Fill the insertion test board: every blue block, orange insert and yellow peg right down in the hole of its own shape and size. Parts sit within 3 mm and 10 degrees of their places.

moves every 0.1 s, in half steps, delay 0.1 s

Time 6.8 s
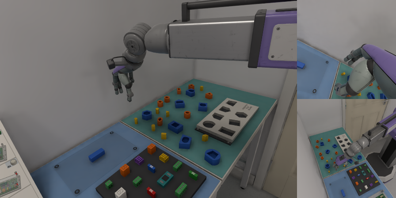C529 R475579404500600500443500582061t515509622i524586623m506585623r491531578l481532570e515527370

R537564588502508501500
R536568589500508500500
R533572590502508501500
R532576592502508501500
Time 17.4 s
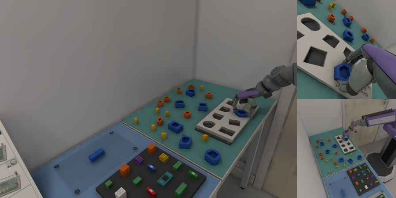C529 R602625436499600500429499570044t516516622i524576623m506576623r492528564l482531556e625564396

R501500498t500499500i500501500m500501500r500501500l501500500
R501496498t500499500r501500500
R501480498t500495500i500505500m500505500r500500501l500500501
R495464502500498500500t500493500i500509500m500508500r500500503l500500506
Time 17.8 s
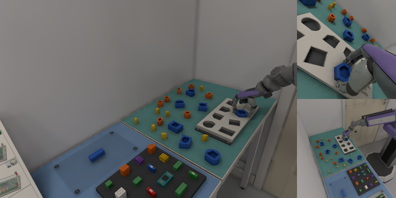C529 R602625436499600500429499570047t515515622i524577623m506577623r492529564l483531556e625564396

R469466518500488500500t500495500i500507500m500506500r499502510l500501510
R438478538500480500500t500499500l500500506
R414488555500472500500r500501505l500500506
R404494562500466500500m501500500r500501503l500500505
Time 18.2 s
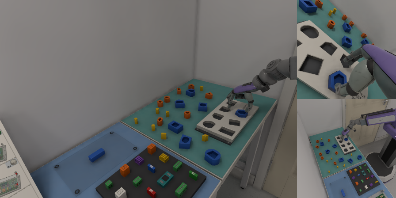C529 R594619440499600500422500563060t515510622i524585623m506584623r491530574l482531564e618560404

R398496565500462500500i500499500r500501504l500502506
R401498564500462500500
R408498559502466501500l500501502
R420500552502472501500l500500501
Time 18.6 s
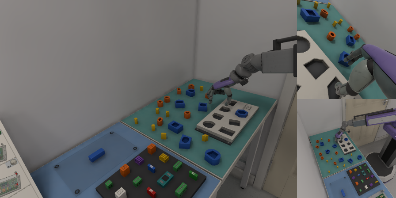C529 R574619453501600500409501542058t515510622i524584623m507584623r492531578l482532570e603560423

R441506538501480503500l500500501
R463514524499488502500
R482512509499494502500
hold
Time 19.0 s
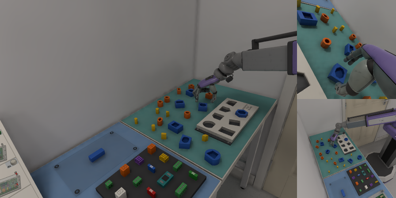C529 R563621460500600499404500530058t515511622i524584623m507584623r492531578l482532570e595563432

hold
hold
hold
hold
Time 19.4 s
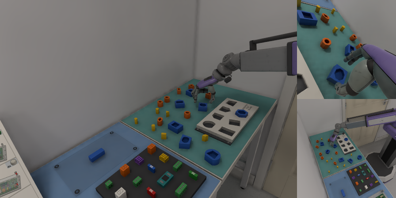C529 R562621460500600499404500529058t515511622i524584623m507584623r492531578l482532570e596563432

hold
R503498499
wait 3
R503510499t500503500m500496500
R505524498503500499500t500505500i500498500
R505530498
R503524499
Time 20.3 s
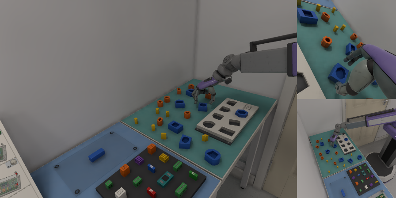C529 R563623460500600500404500529054t515513622i524583623m507581623r492531578l482532570e596565432

R500514500i500498500
hold
hold
Ri500499500
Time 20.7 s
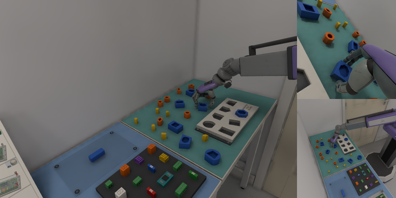C529 R563627460500600501404500529050t516516622i524580623m507580623r492531578l482532570e596568432

Rt500503500i500501500m500497500r500500499
Rt499501500
Rt499503500i500499500m500495500
Ri500499500m500495500
Rm500495500
Rt500502500i500499500m500494500
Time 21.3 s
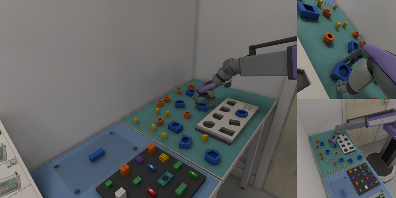C529 R563627460500600501404500529045t515518622i524580623m507575623r492531578l482532570e596568432

Rt500497500m500500499
hold
Rm500501500
hold
Ri500499500
Rt501506499i500501500m500497499
Rt500502500i500503500m500498500
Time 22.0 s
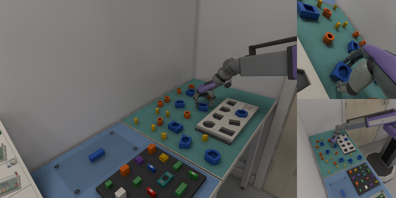C529 R563627460500600501404500529047t515515622i524579623m507574623r492531578l482532570e596568432

Rt500505500i500499500m500495500
Rt500499500i500499500m499500500
Ri500499500
Ri500499500
hold
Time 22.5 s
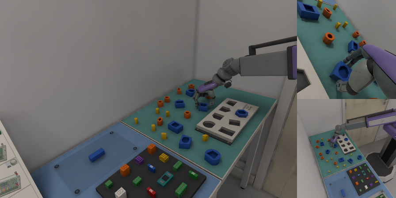C529 R563627460500600501404500529045t515517622i524579623m506574623r492531578l482532570e596568432

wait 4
R501488498t500504500i500503500m501498500
R501478498t501514497i500498500m500493498r500499497l501500498
R499468497t502524494i499492499m500488496r500499496l501499496
R499466497t502524493i499489499m499486495r500499496l502499496
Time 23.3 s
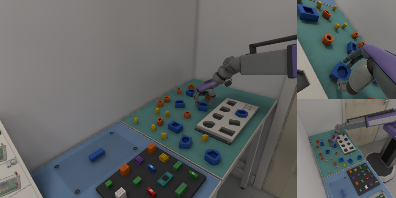C529 R563623460500600501404500529034t516524621i523577623m506571622r492531576l482532568e596565431

R498474499t502523493i499489498m500484495r500499496l502499496
Rr500499496l502500496
Rt502524492m500484496r500499496l501499496
Rt501522493i500496500m499486497r500499496l501499496
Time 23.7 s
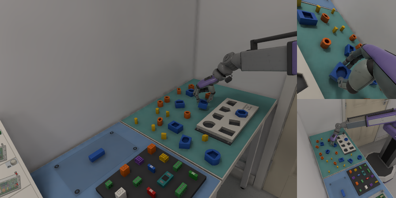C529 R563620460500600501404500529031t516524622i523571622m507569622r492530572l484531562e596562431

Rt501519494i500499500m499489497r500499496l500500497
R504490496i500498500m499488496r500499496l500500498
R510476489498500499500t502520494r500499496l500500498
R521470470495500497500i500497500m499487496r500500496l500501498
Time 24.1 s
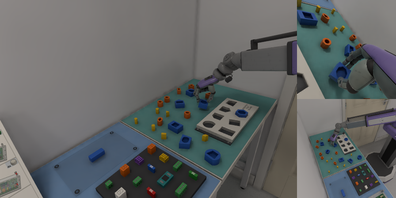C529 R563619460500600501404500529032t515524622i523572623m506570623r492529568l483530559e596562431

R538476443494502495500t502521493r500500496
R550486422491502491500i500496499m500486495
R555494411489502490500t501523492i499494499m500485495r500500497
R558498411487502489500t502526490i499493499m499484494
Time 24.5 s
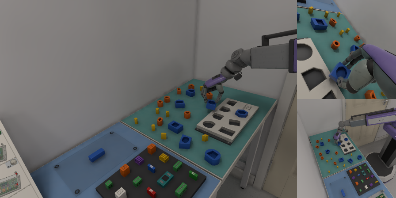C529 R572615446505600495405507530032t516524622i523572623m507570623r492528565l483531557e602556419

R559498409487502489500i499494499
R557500412489502490500
R552504419490500493500
R542510438492500494500
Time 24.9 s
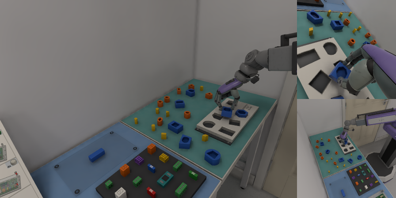C529 R584616428511599488406514531031t516524622i523572622m505570623r492528564l483531557e610554405

R525516463
R511518483
R505510494498500499500t501522492i500496500m500486495
Rm500485495
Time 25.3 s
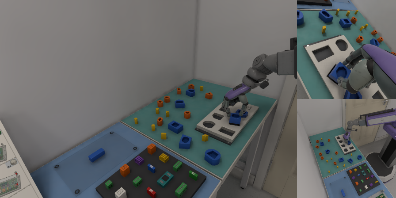C529 R587619423512598486406516531031t516524622i523572622m505570623r492528564l483531557e612556401

Rt501523492
Rt501524491i500495499
Rm500484494
R499500497t502525491
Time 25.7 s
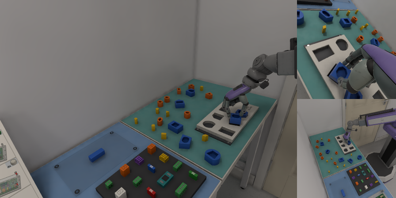C529 R588619423513598485406517531031t515525622i523572623m506570623r492528564l483531557e612556401

R500500496502500501500t502525490
R500504496t503526490i499495499m499483493
R501506498
R500510500
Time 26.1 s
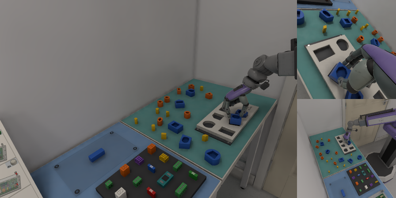C529 R587620422512598486406516531031t515524622i523572622m507570623r492528564l483531557e612557400

R499512497
R499514497
R502514496
R500512496
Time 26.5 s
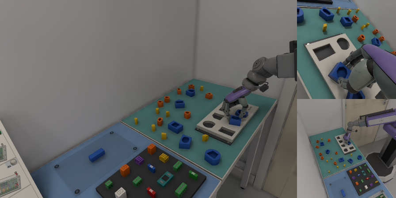C529 R587622423512598486406516531031t515524622i523571622m506569623r492528564l483531557e612558401

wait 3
R501500498t501514496i500497500m500492498r500500499
R503500499t499500500i500499500m500499500r500500501l499500500
Rt500499500i500501500m500501500r499500500l500500499
Rr500500499l501500500
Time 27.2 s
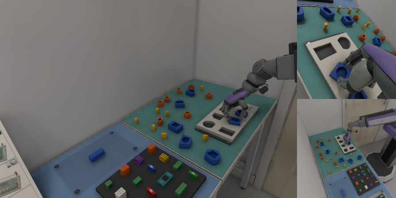C529 R587623422512598486406516531032t516524622i523572623m507570623r492528564l483531557e612560400

R503496499t500498500i500501500m500501500r500500499l501500500
R503492499t500498500i500501500
R500476500t500494500i500505500m500504500r500500501l500500501
R491462504502498501500t500491500i500509500m500509499r499501505l500500506
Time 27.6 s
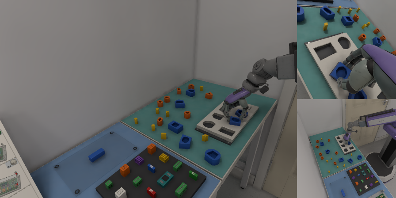C529 R588622422512598486406516531035t515523622i523574623m507572623r492528564l483531556e612559400

R466466528503494504500t500489500i500512501m500511500r499501506l500500510
R440480553503490504500t500490500m500510500l500500506
R423494573504488504500t500494500i501507500r500502507l500500506
R419498578506486505500i501503500r500502506l500500505
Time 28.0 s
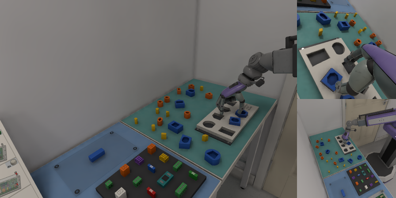C529 R581617427511599488405514527058t516511622i523586623m507584623r492529571l483531563e608555405

R416498579507484508500i501500500r500501503
R416496579507482508500i500498500r500501502l500501502
R413498580506482510500i500498500l500501502
R408500581506482510500i500498500l500501502
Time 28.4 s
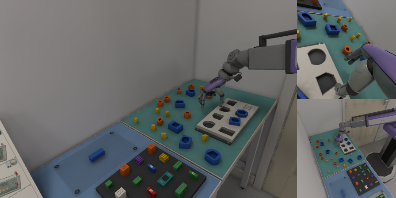C529 R565616443509599493402510517063t515509622i524588623m507586623r492531577l482531568e595556422

R408502581506482510500i500499500l500501502
R411502581507484508500l500501502
R418504575507486508500
R427508566505488507500
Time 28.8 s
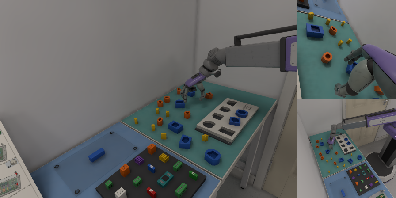C529 R544617462504600498400504504062t515509622i524586623m507586623r492532578l482532570e576559444

R450516547504492506500
R471522526503496504500
R491518509503498504500
hold
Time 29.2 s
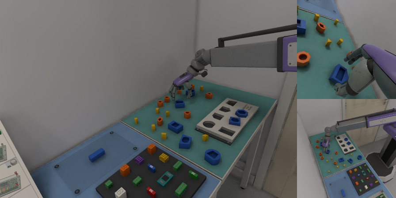C529 R534620470501600499400501499062t515509622i524586623m507586623r492532578l482532570e571564451

hold
hold
R499514497t500504500i500497500m500496500
R498528499i500498500m500498500
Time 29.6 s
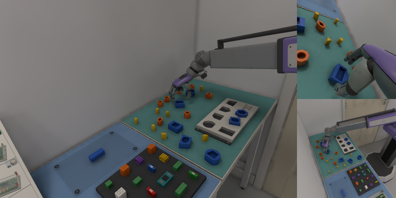C529 R534621470500600500400500499062t515509622i524586623m507586623r492532578l482532570e571565451

R498530499t500513499i499494500m500494499r500499497l501500498
R503522499t499501500i500498500m500498500r500499500l500500501
Rt500502500i500498500m500497500r500499500l500500501
R503504499t501509498i500494500m500494499r500499497l501500498
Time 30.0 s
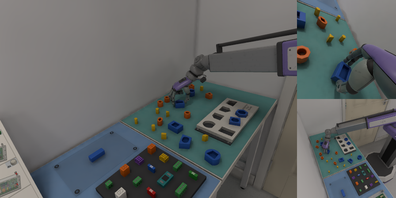C529 R534627470500600500400500499050t515516622i523581623m507581623r492531577l482532570e571569451

Rt500498500i500501500m500501500r499500500l500501501
R501498498
Rt499493501i500504500m500504501r500501502
Rt500497500i500501500m500502500
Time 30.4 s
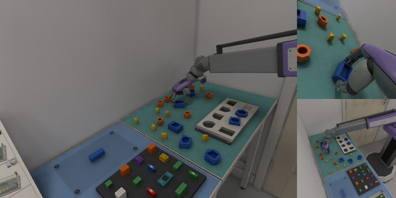C529 R534627470500600500400500499052t515515622i524582623m507582623r491531578l481532570e571569451

Rt500501500i500499500m500498500
Rt500505500i500496500m500495500
hold
Ri500496500m500495500
Ri500496500m500495500
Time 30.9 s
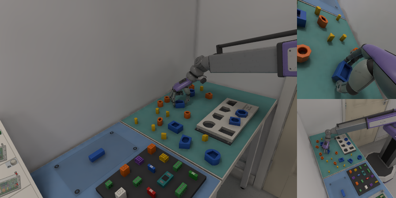C529 R534627470500600500400500499048t515516622i524579623m507579623r492532579l481533571e571569451

Rt500497500i500496500m499500500
Ri500495500m500501500
Rt501509499m500495499r500499498l501500499
Rt502519496i499491499m500489498r500499496l501499496
Rt502527493i499487498m499486496l502499496
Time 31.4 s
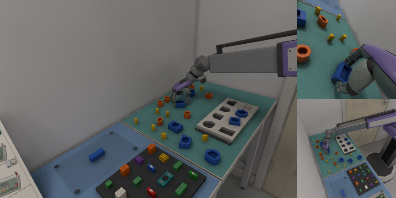C529 R534627470500600500400500499044t515516622i524575623m506575623r492531578l482532570e571569451

Rr500499496l502499496
Rt502527493i499484497m500485496r500499496l502500496
R501492498r500499496l501499496
R501484498r500499496l501499496
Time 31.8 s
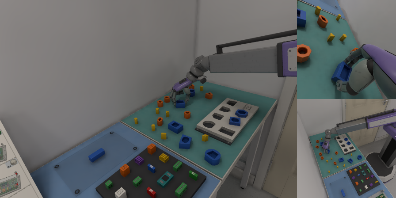C529 R534627470500600500400500499042t515517622i524574623m507574623r492530573l484531563e571569451

R499472497t502528492m499486496r500499496l500499496
R498462499
R498466499r500499496l500500497
R501480498
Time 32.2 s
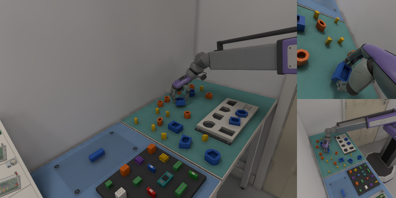C529 R534622470500600500400500499042t514516622i524573623m507574623r492529569l483530560e570565451

Rt503528492r500500496
hold
hold
R511488496500512500500r500500497l501501499
R520478492500524500500
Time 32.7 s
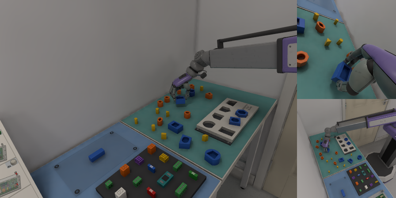C529 R534620470500600500400500499042t515516622i524574623m506574623r492529566l483530557e571563450

R537476485500540500500
R549484482500552500500
R555494479503560499500
R553498479503564499500
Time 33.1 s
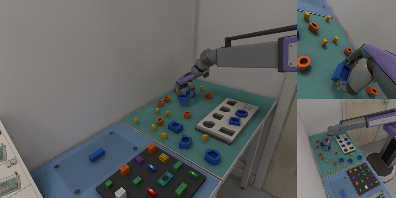C529 R540617468500600500403500523042t515516622i524574623m506574623r492529564l484531556e577560442

R550498480501564498500
R549498482500564500500
R549498482501564498500
R548502484501566498500
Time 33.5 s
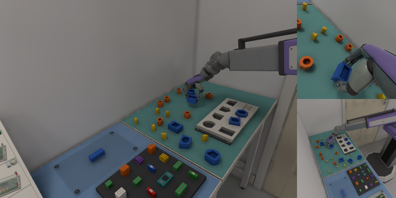C529 R552617464500600500426500567042t515516622i524574623m506574623r492529564l484531556e583559423

R547502483501566498500
R544500484501564498500
R544498484501564498500
R545498487502566496500
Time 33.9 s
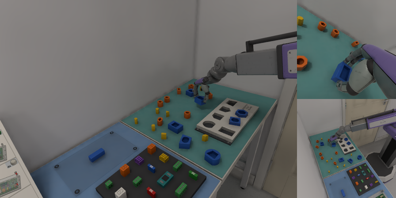C529 R562618460500600500463500593042t515516622i524574623m506574623r492529564l484531556e583559413

R547496483502566496500
R549496482501566498500
R550498480501564498500t504528492i497485497l500500501
R550500480499566497500
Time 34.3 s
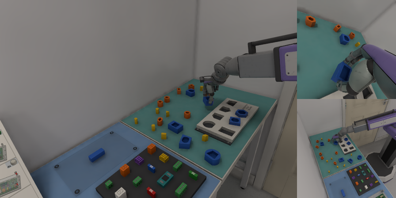C529 R570617457500600500501500600042t515516622i524574623m506574623r492529564l484531556e582559407

R551500479499566497500
R551500479499566497500
R552502477499562497500
R551506479497556496500
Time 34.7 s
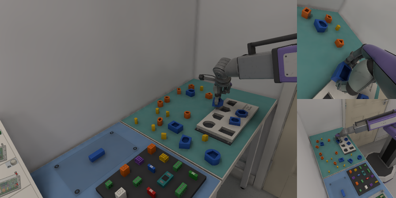C529 R580617453500600500545500589042t516517622i523574623m506574623r492529564l483531556e580559405

R539512484497540496500
R524516492499524497500
R511514496499512497500
Rt501528492i499485497
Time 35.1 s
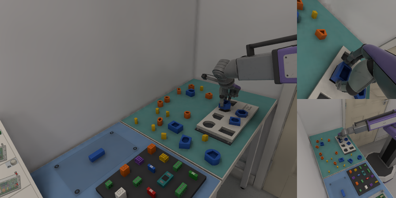C529 R587619449501600499569500573042t516517622i523574623m506574623r492529564l483531556e580561406

hold
hold
R500502500500494500500
R502504501500490500500
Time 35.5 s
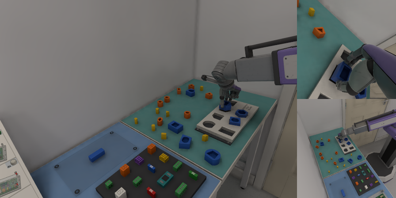C529 R588620449501600499570500571042t515517622i523574623m506574623r492529564l483531556e579561407

R502508501
R502510501
R502512501
R502512501
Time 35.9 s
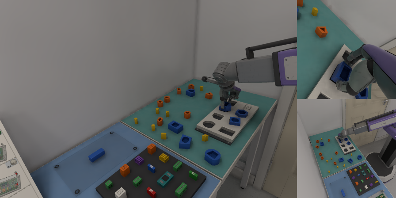C529 R588622449502600499567500574042t515517622i523574623m506574623r492529564l483531556e580563406

R503514499
R503516499
hold
hold
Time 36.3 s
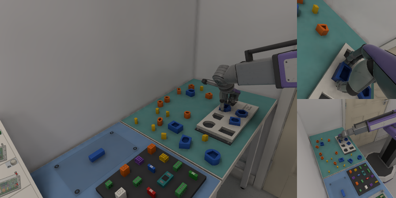C529 R588625449502600499567500574042t515516622i523573623m506573623r492529564l483531556e580565406

hold
R502500501t500515497i500493499m500494498r500500499
Rt500501500i500501500m500501500r500500499
Rt500499500r499500500
